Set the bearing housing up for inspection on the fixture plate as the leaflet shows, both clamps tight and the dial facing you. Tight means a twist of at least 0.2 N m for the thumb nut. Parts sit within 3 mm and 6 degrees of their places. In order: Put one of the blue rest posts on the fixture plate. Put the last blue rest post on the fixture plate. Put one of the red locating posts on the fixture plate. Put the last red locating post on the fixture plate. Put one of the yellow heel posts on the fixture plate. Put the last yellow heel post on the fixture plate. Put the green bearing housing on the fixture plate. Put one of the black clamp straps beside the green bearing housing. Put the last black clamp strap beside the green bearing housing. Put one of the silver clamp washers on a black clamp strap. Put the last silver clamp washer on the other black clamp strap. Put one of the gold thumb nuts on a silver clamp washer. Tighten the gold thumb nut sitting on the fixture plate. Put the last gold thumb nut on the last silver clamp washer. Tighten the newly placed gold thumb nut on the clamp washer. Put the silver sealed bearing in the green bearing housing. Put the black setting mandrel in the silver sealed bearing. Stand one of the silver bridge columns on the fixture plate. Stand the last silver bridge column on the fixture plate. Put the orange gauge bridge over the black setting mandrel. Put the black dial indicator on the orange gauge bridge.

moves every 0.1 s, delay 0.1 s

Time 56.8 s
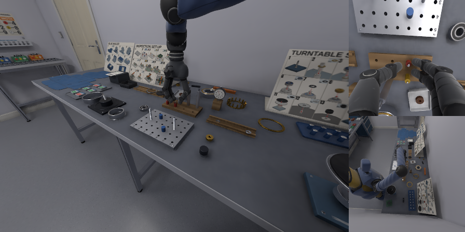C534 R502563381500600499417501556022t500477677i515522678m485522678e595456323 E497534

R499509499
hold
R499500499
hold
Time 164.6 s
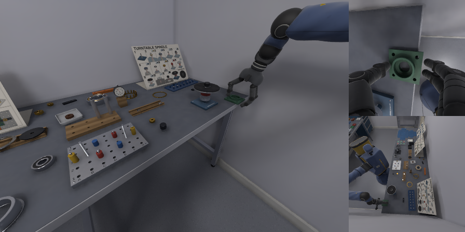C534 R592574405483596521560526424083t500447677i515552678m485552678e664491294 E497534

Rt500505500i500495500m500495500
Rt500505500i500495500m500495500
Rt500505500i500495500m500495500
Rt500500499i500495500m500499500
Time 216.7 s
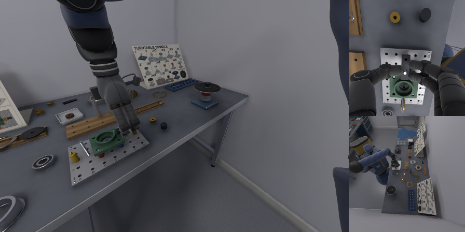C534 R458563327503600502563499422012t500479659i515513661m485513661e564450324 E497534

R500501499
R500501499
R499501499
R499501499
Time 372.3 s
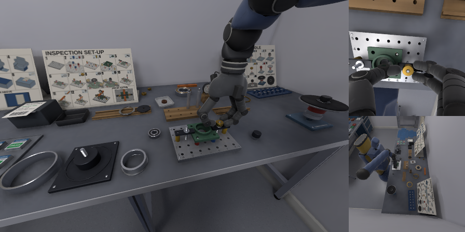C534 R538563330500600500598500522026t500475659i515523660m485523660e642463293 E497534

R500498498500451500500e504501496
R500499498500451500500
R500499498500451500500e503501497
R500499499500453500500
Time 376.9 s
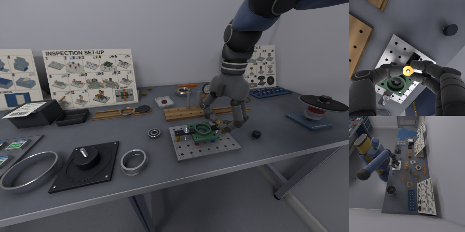C534 R538564331500600500561500421014t500481658i515517660m485518660e642465295 E497534

R500499500500539500500
R500499500500539499500
R500499500500540499500e502503500
R500499500500540500500
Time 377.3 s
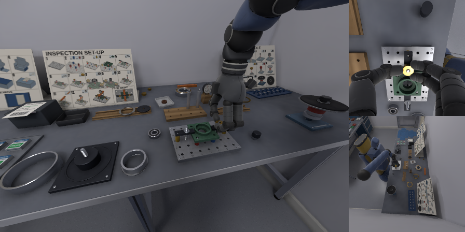C534 R539564331500600500515500401014t500481658i515517660m485518660e643466295 E497534

R500499500500539500500e504503499
R500499500500539500500
R500499500500540500500
R500499500500540500500e503503500
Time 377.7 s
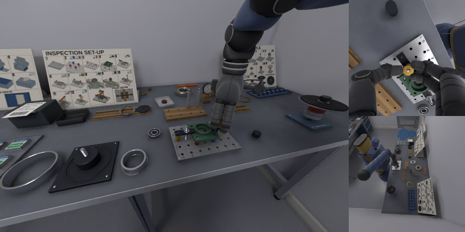C534 R539564331500600500452500412014t500481658i515517660m485518660e643466295 E497534

R500499500500539500500
R499499499500539500500
R499499500500540500500e503503500
R499499500500540500500
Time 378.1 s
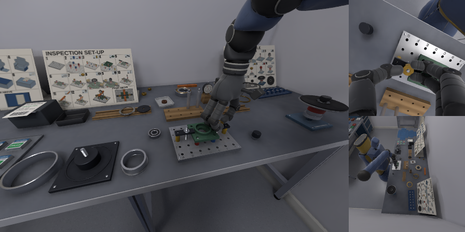C534 R539564330500600500412500452014t500481658i515517660m485518660e644467296 E497534

R499498499500540500500e502502500
R500499499500540500500
R499499499500540500500e502502500
R499498499499539500500
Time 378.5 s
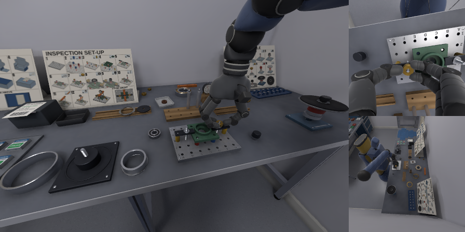C534 R540564330500600500400500501014t500480658i515517660m485517660e644467296 E497534

R499498499499540500500e502503500
R499499500500540500500
R499499500500540500500
R499499500500540500500e502502500
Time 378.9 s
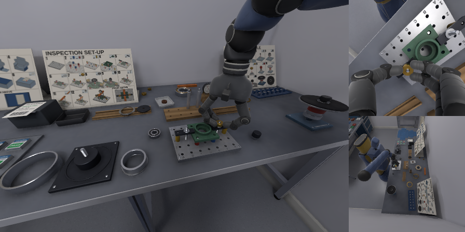C534 R539564330500600500421500561014t500480658i515516660m485517660e644467296 E497534

R499499500500540500500
R498499499500537500500
R499499500500524500500
R500499500500510500500
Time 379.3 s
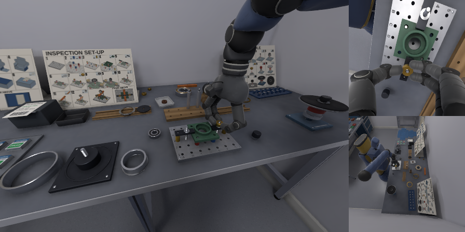C534 R539564329500600500463500593014t500479658i515514659m485517660e644468297 E497534

R499499499500500500500
hold
hold
hold
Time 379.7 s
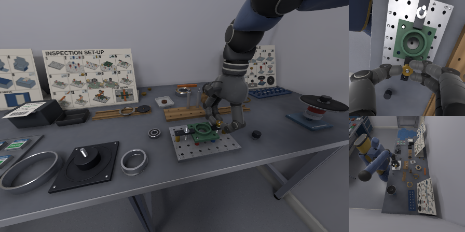C534 R539564329500600500464500593014t500479658i515515659m485517660e644468297 E497534

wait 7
Rt500503499i500498499m500496498
Rt500499500i500499500m500499500
Rt500498500i500502500m500501500
Rt500497500i500503500m500503500
Rt500497500i500504500m500504500
Rt500496500i500504500m500504500
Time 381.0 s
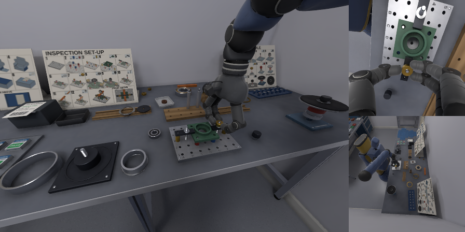C534 R539564329500600500464500593018t500477659i515516659m485518660e644468297 E497534

Rt500499500i500504500m500503500
Ri500504500m500503500
hold
Rm500501500
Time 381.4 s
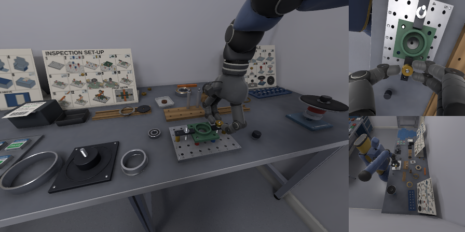C534 R539564329500600500464500593025t500474659i515521660m485522660e644468297 E497534

R499498499500496500500e501498495
R500497499500490500500e500491487
R500497499500479500500e499489485
R500497499501465500500
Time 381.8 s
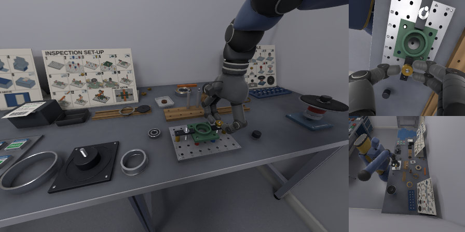C534 R539564329500600500461500592026t500475659i515523660m485523660e643466295 E497534

R500499500501455500500e502500497
R500499500500452500500
R499499500500453500500e501500499
R499499500500453500500
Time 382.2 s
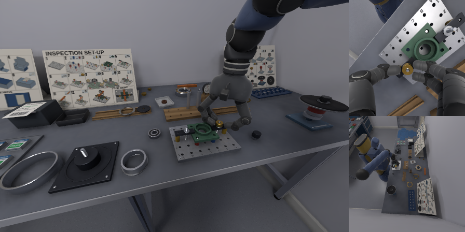C534 R539563330500600500415500552026t500475659i515523660m485523660e643464292 E497534

R499499500500452499500e500500498
R499499501500452499500
R499499501500453500500e501500498
R499499500500452500500
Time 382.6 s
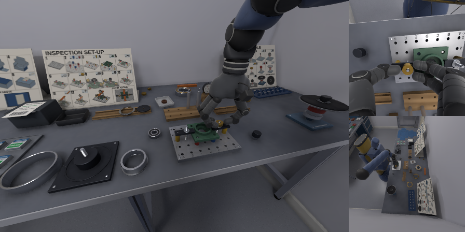C534 R539563330500600500400500494026t500475659i515523660m485523660e642463292 E497534

R499499499501451500500e502500498
R498498500501451500500
R498498500500450500500e500499499
R498499500500450500500
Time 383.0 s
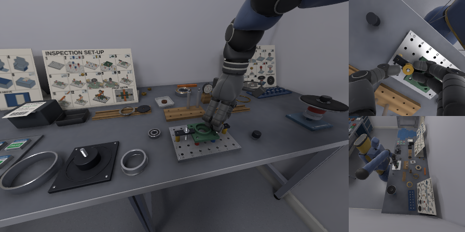C534 R539563331500600500435500424026t500475659i515523660m485523660e642463292 E497534

R498499499500450500500e500499498
R498499499500450500500
R498498499501451500500e500499498
R498499499501451500500
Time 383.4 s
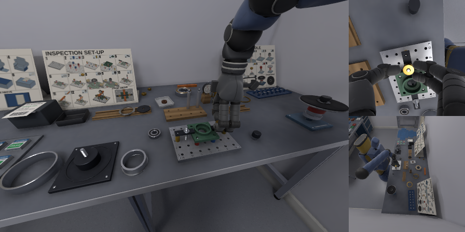C534 R539563331500600499494499400026t500475659i515523660m485523660e641462291 E497534

R499499498500450500500e501500497
R499499498500456500500
R499498498500475500500
R499499499500492500500
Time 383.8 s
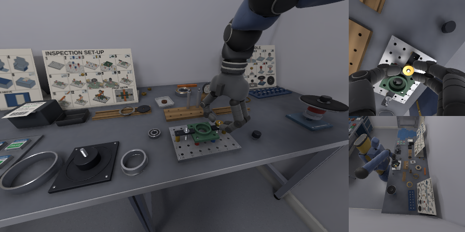C534 R538563331500600500566500425026t500475659i515523660m485523660e641461291 E497534

hold
hold
R499499499501500500500
hold
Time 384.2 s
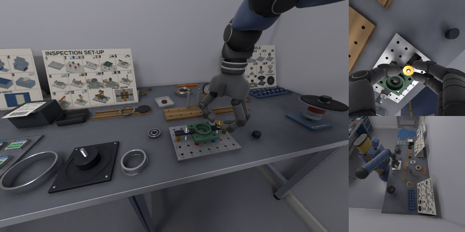C534 R538563331500600500572500430026t500475659i515523660m485523660e641461291 E497534

hold
R499498499
hold
R499499499
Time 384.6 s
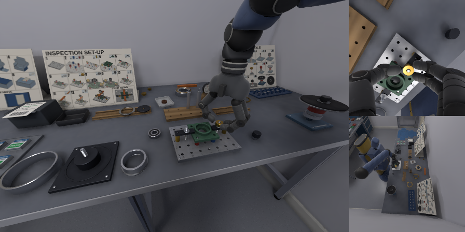C534 R538563331500600500572500430026t500475659i515523660m485523660e641461291 E497534

R500501498
R501502497t500506500i500496501m500495500
R500501498
Ri500495500m500495500
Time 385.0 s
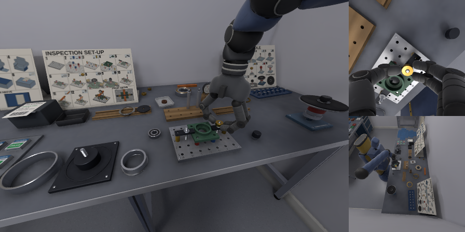C534 R539564330500600500572500430022t500477659i515521660m485521660e642462291 E497534

R499499499t500499500i500495500m500495500
Ri500498500m500499500
Rt500505497i500496498m500496498
Rt500512493i500492495m500492495
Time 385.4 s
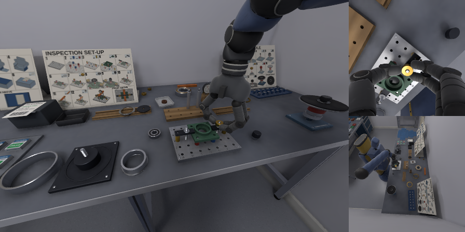C534 R539564330500600500572500430018t500477659i515518661m485518661e642462291 E497534

Rt500515492i500489494m500489494
hold
Rt500514493i500489495m500489495
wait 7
R500498499500503500500
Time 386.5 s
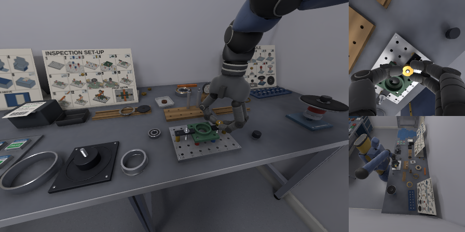C534 R538564330500600500572500430013t500480658i515516659m485516659e642462291 E497534

R500498499500506500500
R499498499500507500500
R499498499500507500500
R500498499500507500500
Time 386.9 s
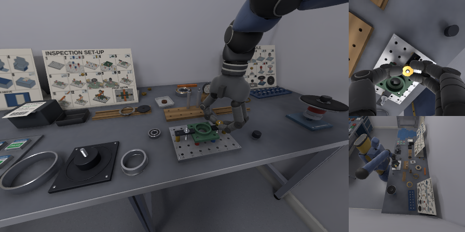C534 R539564330500600500567500426013t500480658i515516659m485516659e642462291 E497534

R500498499500507500500e501500497
R500498499500508500500
R500498499500508500500
R500498499500506500500
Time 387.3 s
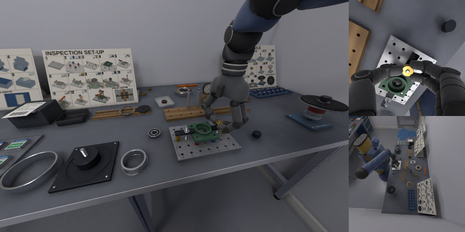C534 R539564330500600500559500419013t500480658i515515659m485516659e642461291 E497534

hold
R499498499500503500500
R499498499500503500500
R499498499501503500500
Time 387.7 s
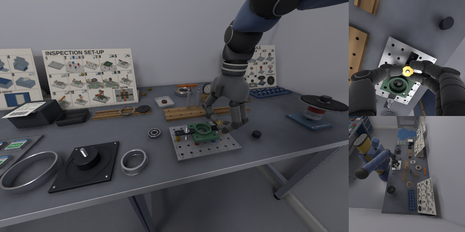C534 R539564330500600500554500416013t500480658i515515659m485517660e642462291 E497534

R499498499501503500500
R499498499500503500500
R499498499500503500500
R499498499500503499500
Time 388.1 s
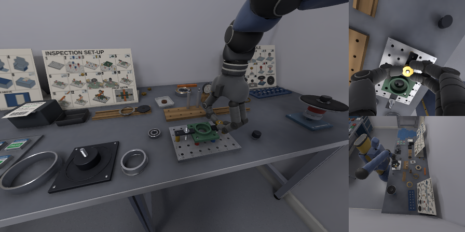C534 R539564330500600500552500414013t500480658i515515659m485517660e642462291 E497534

R499498499500503499500
R499498499500503500500
R499498499500503500500i500492496m500487494
R499498499501505500500
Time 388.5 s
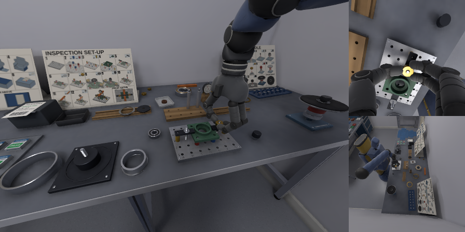C534 R539564330500600500548500412013t500480658i515514659m485517660e642462291 E497534

R499498499501507500500
R499498499500508500500
R499498499500507500500
R498498499500506500500
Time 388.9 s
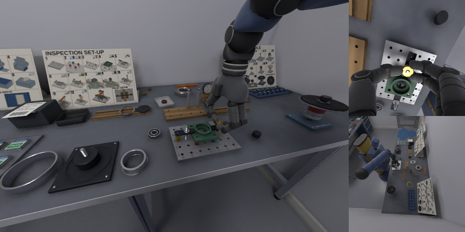C534 R539564331500600500542500409013t500480658i515514659m485517660e642462291 E497534

R498498499500504500500
R498498499500503499500e500498498
R498498499500503499500
R498498499501503500500
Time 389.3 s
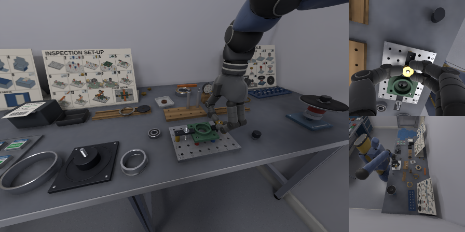C534 R539564331500600500536500407013t500481658i515514659m485518660e642462291 E497534

R499498499501503500500
R499498499500503500500
R498499499500503499500
R498498499500504500500
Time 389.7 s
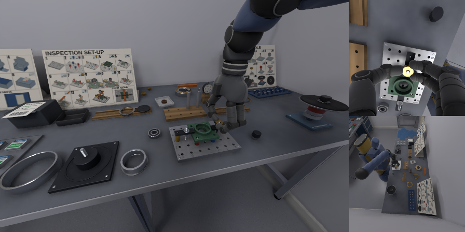C534 R539564331500600500533500406013t500481658i515514659m485518660e642462291 E497534

hold
R499499499500503500500
R498499499501504499500
R498498499501505499500
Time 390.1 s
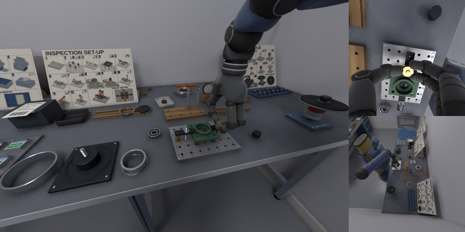C534 R539564331500600500530500405013t500481658i515514659m485518660e642462291 E497534

R499498499500507500500
R499498499500508500500
R498498499500508500500
R498498499500508500500m500486492
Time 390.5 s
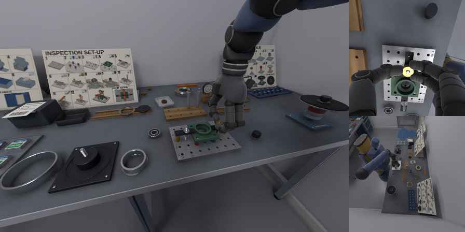C534 R539564331500600500521500402013t500481658i515514659m485518660e642462291 E497534

R498498499500508500500e501499498
R498498499501508499500
R498498499501508499500
R498498499500508500500
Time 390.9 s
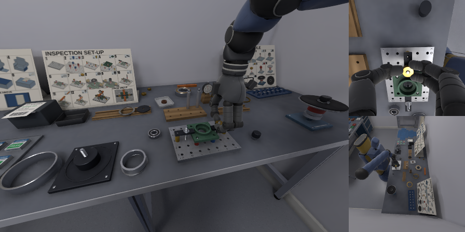C534 R539564331500600500511500401012t500481658i515513659m485518660e642462291 E497534

R498498499500507500500
R498498499500506500500
R498498499500505499500i500495497m500484492
hold
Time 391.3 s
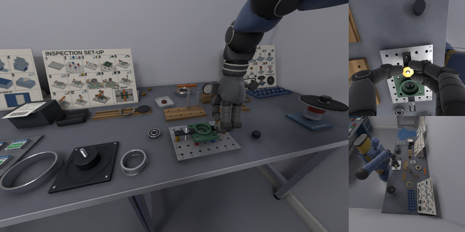C534 R539564331500600500503500400012t500481658i515513659m485519660e642463291 E497534

R497498499500503500500
R498499499501503500500
R499499499500499500500
hold
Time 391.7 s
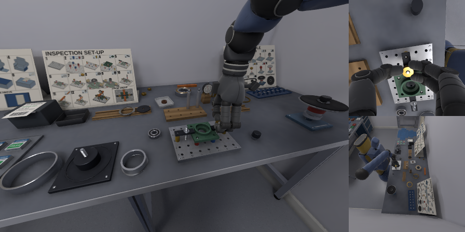C534 R539564330499600500499500400012t500481658i515513659m485519660e642463291 E497534

hold
hold
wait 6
R499499499500503499500
R500499499500506499500
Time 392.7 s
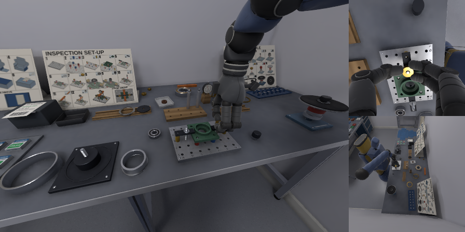C534 R539564331500600499501499400012t500481658i515513659m485519660e643463291 E497534

R500498499500507500500t500514493m500483491
R500498499501507500500
R500499499501507500500
R500499499500507499500
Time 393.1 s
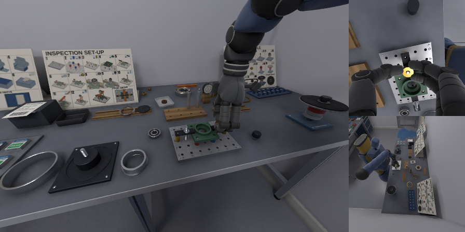C534 R540564330500600500492500400012t500481658i515512659m485519660e643463291 E497534

hold
R500499499500503500500
R500499499500503500500
R500499499500503500500
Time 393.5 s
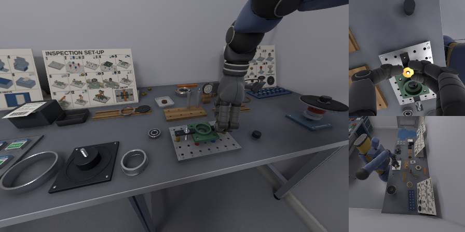C534 R540564330500600500486500401012t500481658i515512659m485519660e643463292 E497534

R499499499500503500500
R499499499500503500500
R499499500500504500500
R499499500500506500500i500497499m500481490e501499498
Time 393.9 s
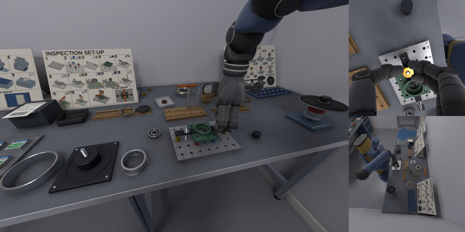C534 R540564330500600499483499402011t500481658i515511658m485520660e643464292 E497534

R499499499501507499500
R499498499501507499500
R499498499500506500500
R499498499500506500500
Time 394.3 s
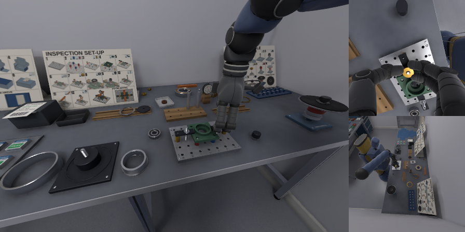C534 R540565330500600500474500403011t500482658i515511659m485520660e643463291 E497534

R499498499500507500500
R499499499500507500500
R498499499500507500500
R498499500500506499500
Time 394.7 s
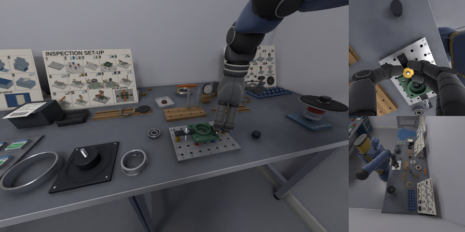C534 R540565330500600499466499406011t500482658i515510658m485520660e643464291 E497534

R498499500500504499500
hold
Ri500500499m500480489
hold
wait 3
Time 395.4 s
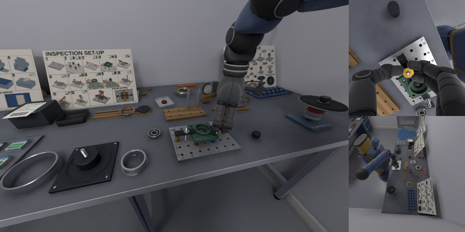C534 R540565330500600499463499407010t500482658i515510659m485520660e643463292 E497534

hold
hold
hold
Rt500513492i500500501m500480488
hold
hold
hold
R499499499500500500500
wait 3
R499499499500500500500
hold
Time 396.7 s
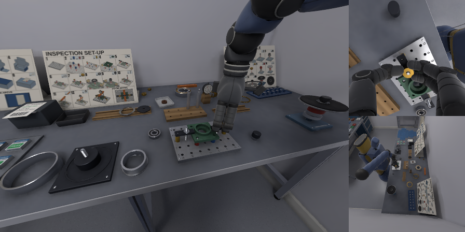C534 R540565330500600499463499407010t500482658i515510659m485520660e643464292 E497534

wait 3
Rt500507496m500488494
Rt500501500m500498500
Rt500499500i500501500m500501500
Rt500498500i500503500m500502500
Rt500497500i500505500m500503500
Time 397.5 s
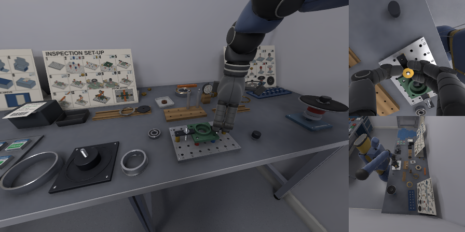C534 R540565330500600499463499407013t500480658i515510659m485522660e643464292 E497534

hold
Rt500498499i500504500
hold
Ri500502500m500498499
Ri500501500m500496499
R499497499t500494501i500511501m500502500
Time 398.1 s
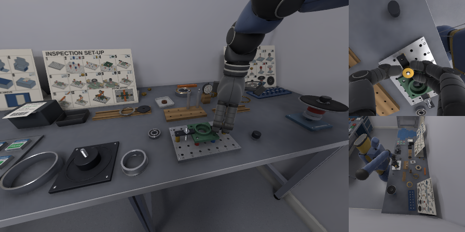C534 R540565330500600499463499407020t500477657i515515659m485524660e643464292 E497534

R499495500501501500500
R498494500501502500500i500509501m500505500
Rm500502500
hold
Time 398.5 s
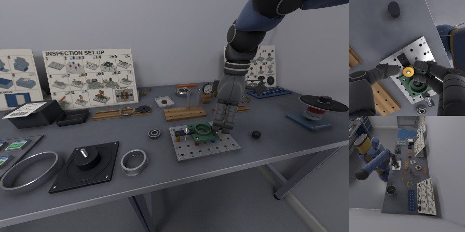C534 R540564330500600500462500407030t500473658i515524660m485526660e643463291 E497534

hold
hold
R499492498
R499485498
R497477499
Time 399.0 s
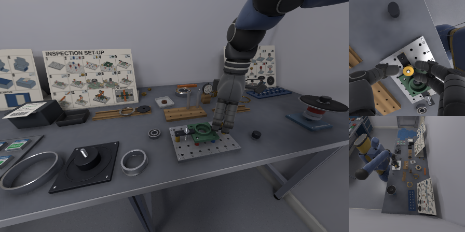C534 R540563330500600500462500408033t500471658i515526660m485527660e643463291 E497534

R494473501e494489491
R486472505
R477474510500501499500
R467481514500504499500
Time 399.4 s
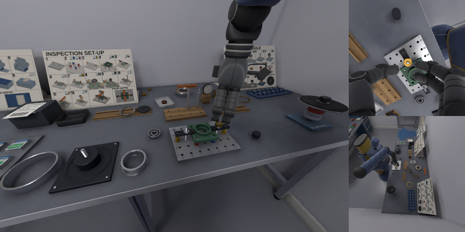C534 R537552331499600500462500408033t500471658i515526660m485527660e640458288 E497534

R461487516500508500500e466485518
R458491516500510500500
R458492516500511500500
R457494517500512501500e464492521
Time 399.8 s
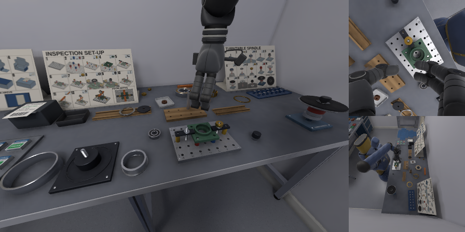C534 R525547337500600500454500411033t500471658i515526660m485527660e625451295 E497534

R459495518501513501500
R463496523501514501500
R467497529501515500500
R473499536501515500500
